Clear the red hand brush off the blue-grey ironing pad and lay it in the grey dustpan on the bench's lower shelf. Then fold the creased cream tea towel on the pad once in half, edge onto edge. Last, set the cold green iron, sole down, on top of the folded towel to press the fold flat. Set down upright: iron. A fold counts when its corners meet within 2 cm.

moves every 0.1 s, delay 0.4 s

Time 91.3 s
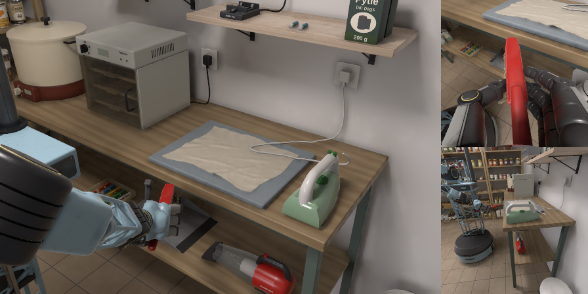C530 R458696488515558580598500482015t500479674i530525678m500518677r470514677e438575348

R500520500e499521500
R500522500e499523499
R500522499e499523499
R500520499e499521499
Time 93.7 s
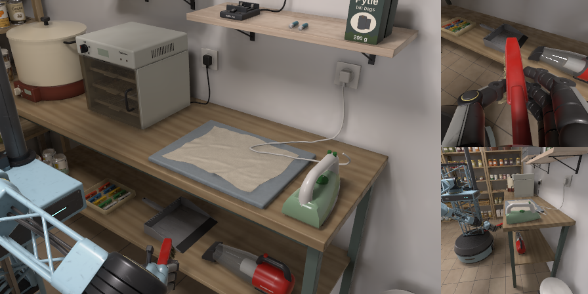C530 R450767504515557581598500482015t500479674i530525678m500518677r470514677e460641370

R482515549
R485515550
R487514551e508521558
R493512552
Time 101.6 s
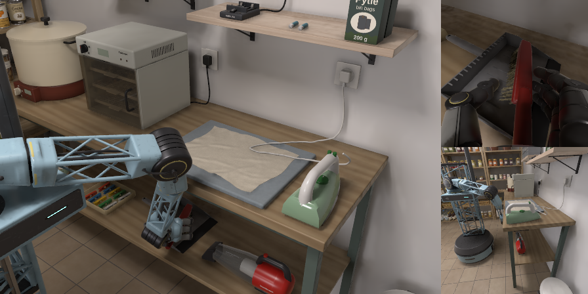C530 R454797597516556581598500481063t500455676i530546678m500542678r470552676e463651501

R496486483r500494500
R495477470i500499500r500495500
R493473460i500498500e515472481
R492475454r500498500
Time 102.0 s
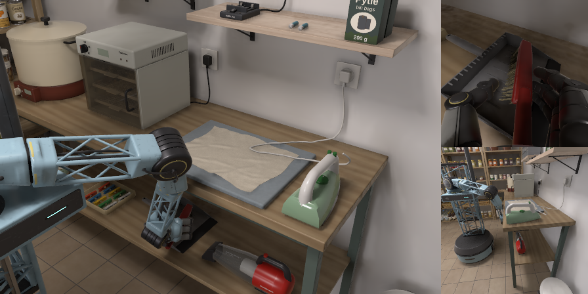C530 R454797597516556581598499481063t500455676i530546678m500542678r470550678e463651501

R490479449i500497500
R490484446e515485470
R490487444e513490470
R490490444e513492468
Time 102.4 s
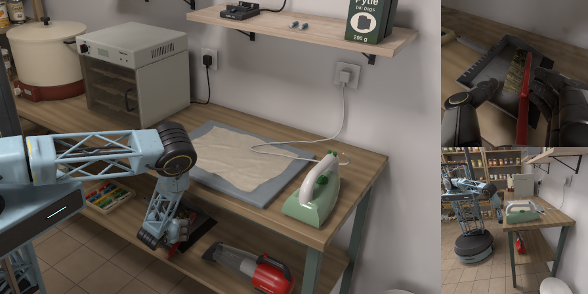C530 R451789586516556581598500481064t500455676i530546678m500542678r470544679e468643495

R490492443e512494468
R491488448498497502500
R495479454495493503500
R500471466491489503500e505447480
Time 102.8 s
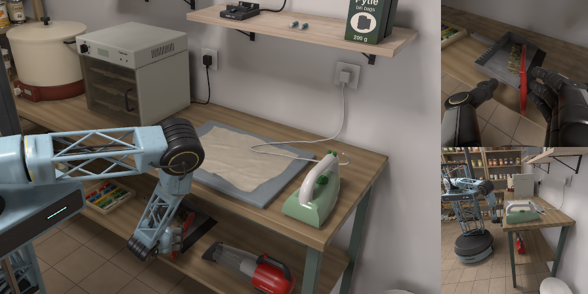C530 R448783567516557581598500481064t500455676i530543678m500542678r470543679e474636484

R503467479488487503500e503439475
R506465484486486503500e501436467
R507464482484487503500e497435467
R509464476483488501500e491436475
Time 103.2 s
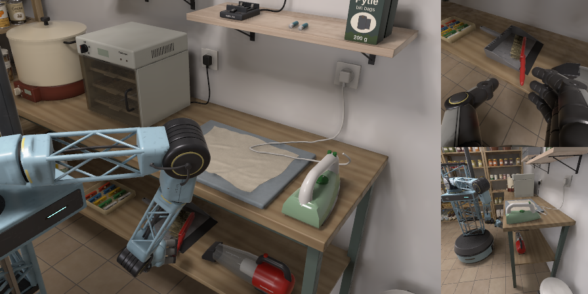C530 R444776542512559580599501485064t500455676i530543678m500542678r470543679e478628472

R509464473483488500500e486435483
R510465468482489499500e480436493
R511465465481490498500e476438497
R512464463481492496500e473440500
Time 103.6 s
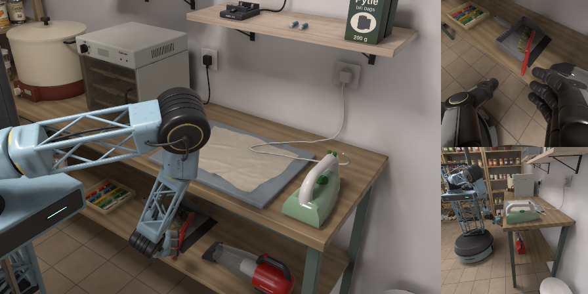C530 R445763533496573568600503502064t500455676i530543678m500542678r470543679e478603461

R514464461481493495500e470443501
R514464460481494495500e467446505
R515464460481495494500e465449508
R517461462483493493500e467454499
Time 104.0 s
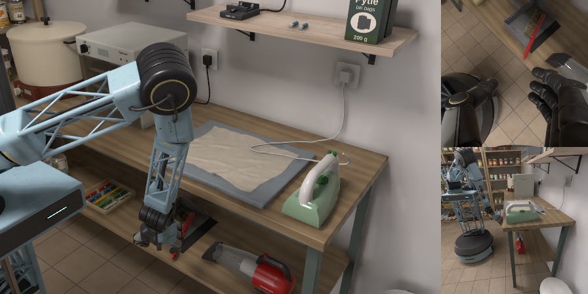C530 R449749520489588547599504516064t500455676i530543678m500542678r470543679e470577457

R518458467485490494500e470459483
R520455473488486495500e474465469
R520453481492483497500e475468465
R520453488496481498500e475471468
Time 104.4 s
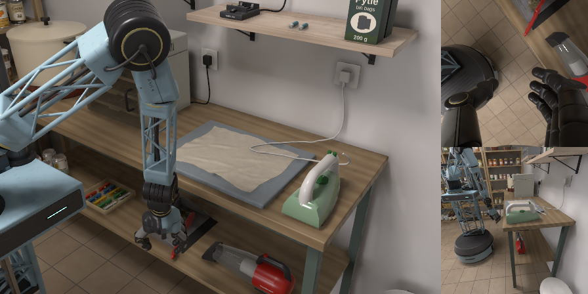C530 R454734503493597523597501523064t500455676i530543678m500542678r470543679e457554459

R520454492497480499500e477476468
R520455493498480499500e479481465
R520455493498480499500e480484463
R519456493499480499500e481486466
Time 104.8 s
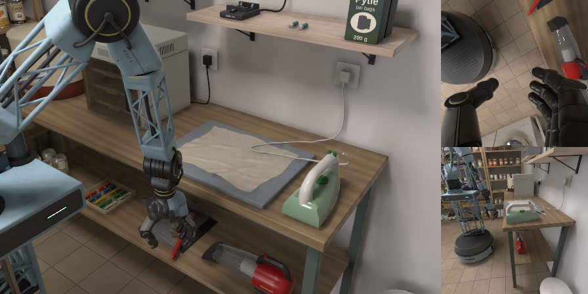C530 R462716491498600506591499540064t500455676i530543678m500542678r470543679e445539449

R519455494499480500500e481487470
R521456495498480500500e482490474
R522457497498480499500e485493478
R526461503499480499500e492497483
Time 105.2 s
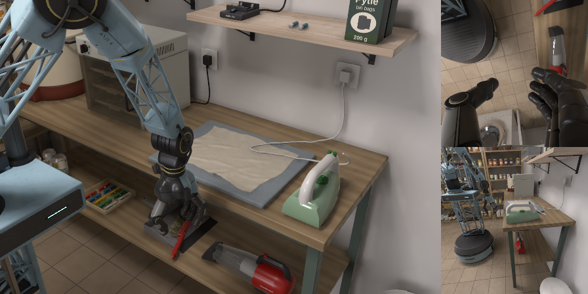C530 R470697487499600503576499565064t500455676i530543678m500542678r470543679e435529435

R531464510499480500500
R537471519499480500500
R542475527500480500500
R543478532500480500500
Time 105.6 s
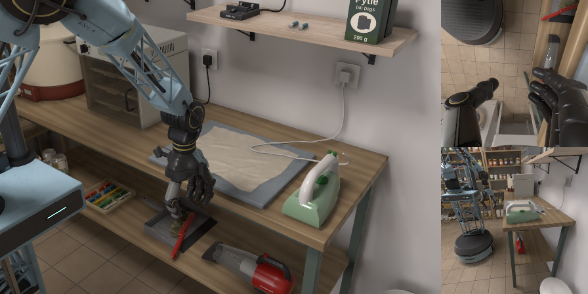C530 R478679485500600501555499584064t500455676i530543678m500542678r470543679e427525424

R544480533500481500500
R543482533500482500500
R540485531500483499500e530526511
R534493528500484499500
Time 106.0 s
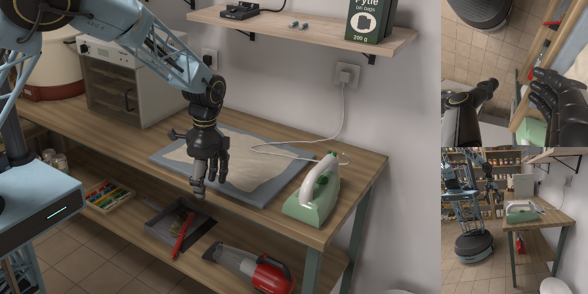C530 R492666492500600500529500596064t500455676i530543678m500542678r470543679e431528421

R527503526500487499500
R520511521501490499500
R514514516501493499500
R507511509501496499500
